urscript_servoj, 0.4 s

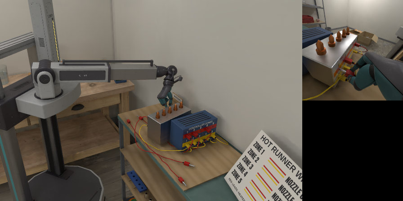R joints -38 85 263 -37 -107 159, 678 323 961, 42 -16 -90, -43 -90 -4, 0, tips 14 40 120, 16 64 122, 7 32 70, -8 29 64, -17 31 56. Torso joints 704. Base. Camera 1206 -1182 1884, -35 80 -48, 92 40 1
servoj([-0.6692, 1.4835, 0.263, -0.6377, -1.8658, 2.7779])
rq_move(255)
set_thumb([0.014, 0.040, 0.120])
set_index([0.016, 0.064, 0.122])
set_middle([0.007, 0.032, 0.070])
set_ring([-0.008, 0.029, 0.064])
set_little([-0.017, 0.031, 0.056])
set_torso([0.704])
set_base([0.000, 0.000, 0.0000])

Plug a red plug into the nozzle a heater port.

servoj([-0.6563, 1.4955, 0.272, -0.5991, -1.8978, 2.7629])
set_thumb([0.022, 0.079, 0.095])
set_index([0.025, 0.020, 0.099])
set_ring([-0.008, 0.029, 0.063])
set_little([-0.016, 0.031, 0.057])
set_base([0.000, 0.000, -0.0002])
